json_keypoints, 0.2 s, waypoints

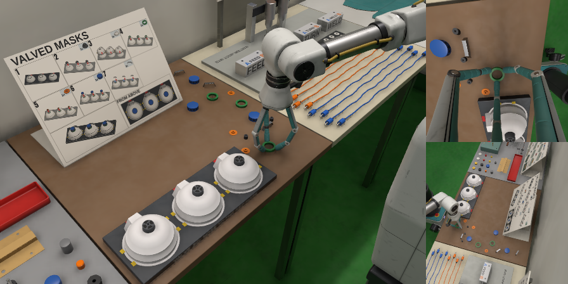R 450 -263 13, 0 0 -100, -81 58 0, 31, tips 0 -22 199, 19 11 199, -20 11 199. Base. Camera 11 396 719, 53 -53 -67, -71 -71 0
{"arm": {"points": [450.3, -263.6, 133.1, 471.0, -278.3, 13.1, 429.3, -248.3, 13.2], "thumb": [0.0, -21.5, 198.6], "index": [19.2, 11.1, 199.0], "middle": [-19.7, 11.1, 199.2]}, "base": [0.0, 0.0, 0.000]}

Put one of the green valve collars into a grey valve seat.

{"arm": {"points": [449.1, -255.5, 156.3, 464.1, -266.1, 36.3, 434.7, -244.8, 36.3], "thumb": [0.0, -14.5, 196.6], "index": [8.4, 5.9, 196.0], "middle": [-8.4, 4.6, 195.8]}, "base": [0.1, -0.1, 0.000]}
